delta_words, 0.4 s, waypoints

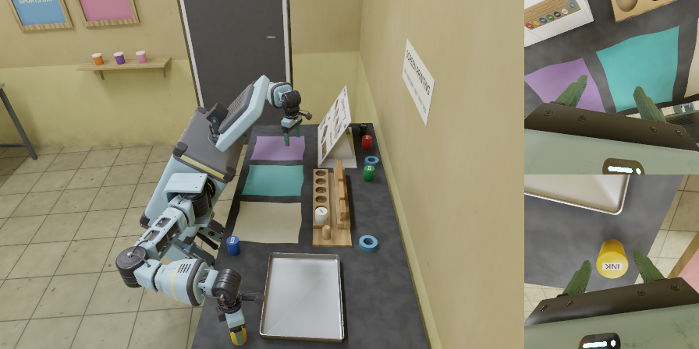R -170 1056 676, 0 100 0, 31 0 -95, 75. L 68 931 1587, 0 100 0, -60 0 -80, 84. Base. Camera 1112, -5 58 81, 100 9 0

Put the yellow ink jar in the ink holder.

R left 2 down 10 L right 0
